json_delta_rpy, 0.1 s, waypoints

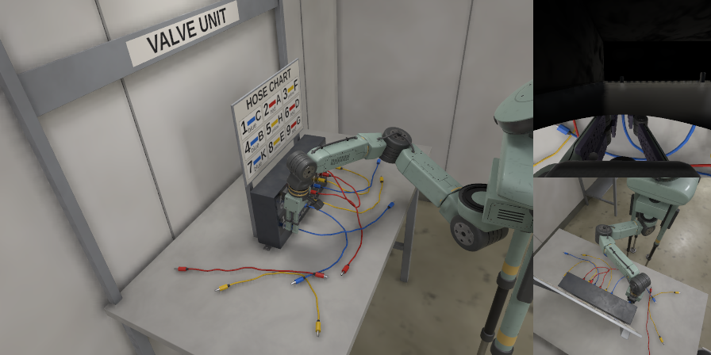R 753 117 90, 19 -1 -98, -2 -100 0, 14. Base. Camera 267 990 934, 46 -70 -54, -87 -48 -11

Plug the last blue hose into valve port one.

{"arm": {"position": {"x": 10.9, "y": -0.5, "z": -0.2}, "rotation": {"roll": 0.4, "pitch": -0.9, "yaw": 0.3}, "grip": 0.00}, "base": {"forward": 0.2, "left": -0.4, "turn_left": 0.0}}
